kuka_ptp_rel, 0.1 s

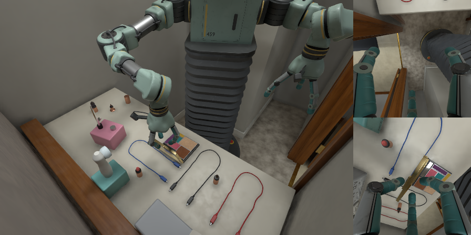R joints 81 30 -91 86 -129 101 52, 548 -158 133, -1 0 -100, -90 44 0, 38, tips 0 -27 146, 23 13 147, -23 13 147. L joints 81 61 -71 133 -130 127 -63, 359 275 260, 0 0 -100, 0 -100 0, 142, tips 0 82 147, 71 -41 147, -71 -41 147. Torso joints 437. Base. Camera 950 4 652, -71 -18 -68, -22 97 -3

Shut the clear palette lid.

R: PTP_REL {A1 -0.42, A2 0.07, A3 -0.02, A4 0.44, A5 -0.28, A6 -0.26, A7 0.53}
R: GRIP(37.8)
